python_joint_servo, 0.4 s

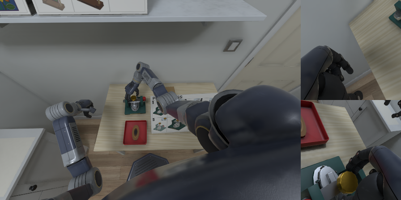R joints 5 50 -7 33 41 -92 -105, 560 -127 127, 0 0 -100, -22 98 0, 48, tips 15 15 124, 24 78 126, 6 78 126, -10 40 66, -21 39 60. L joints -3 20 1 93 8 -80 -23, 529 159 193, -1 10 -99, -92 40 5, 23, tips 15 -21 124, 15 -73 125, 6 -44 74, -10 -40 66, -21 -39 60. Torso joints 760. Base. Head -27 57. Camera 97 -32 788, 49 -25 -84, -46 -89 0
right.servo_j([0.084, 0.871, -0.114, 0.581, 0.714, -1.613, -1.836])
right.gripper.move(0.048)
right.move_thumb(0.015, 0.015, 0.124)
right.move_index(0.024, 0.078, 0.126)
right.move_middle(0.006, 0.078, 0.126)
right.move_ring(-0.010, 0.040, 0.066)
right.move_little(-0.021, 0.039, 0.060)
left.servo_j([-0.057, 0.345, 0.024, 1.629, 0.136, -1.389, -0.394])
left.gripper.move(0.023)
left.move_thumb(0.015, -0.021, 0.124)
left.move_index(0.015, -0.073, 0.125)
left.move_middle(0.006, -0.044, 0.074)
left.move_ring(-0.010, -0.040, 0.066)
left.move_little(-0.021, -0.039, 0.060)
torso.move(0.760)
base.move(0.000, 0.000, 0.000)
head.move(-0.472, 0.989)

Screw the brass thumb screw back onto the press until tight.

right.servo_j([0.086, 0.841, -0.102, 0.628, 0.709, -1.594, -1.773])
right.gripper.move(0.020)
right.move_thumb(0.015, 0.029, 0.125)
right.move_index(0.024, 0.068, 0.126)
right.move_middle(0.006, 0.069, 0.126)
right.move_ring(-0.010, 0.041, 0.066)
left.servo_j([-0.057, 0.346, 0.024, 1.628, 0.136, -1.389, -0.394])
left.gripper.move(0.022)
left.move_thumb(0.016, -0.021, 0.124)
left.move_index(0.015, -0.072, 0.125)
